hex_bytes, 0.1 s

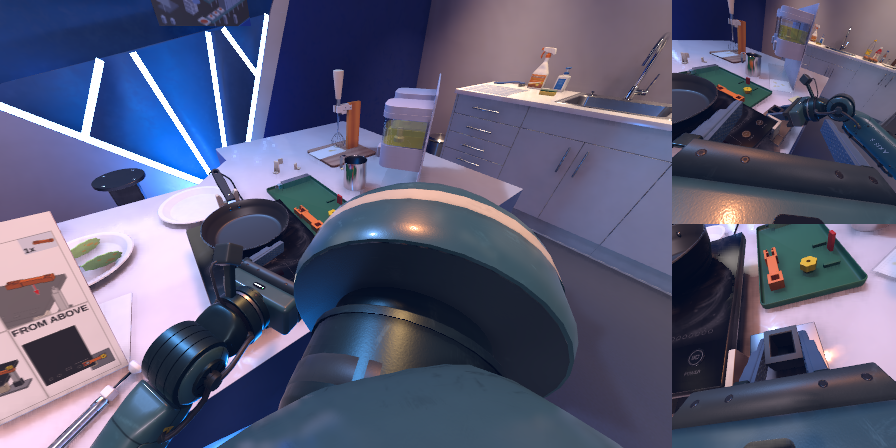R 38 459 472, -48 57 67, 82 0 58, 40. L -52 308 292, 48 19 85, 87 0 -49, 110. Base. Head -68 38. Camera 496, 0 62 79, 100 0 0

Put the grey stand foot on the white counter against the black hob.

800800800800800800B9D800800800800800800000800800800800800
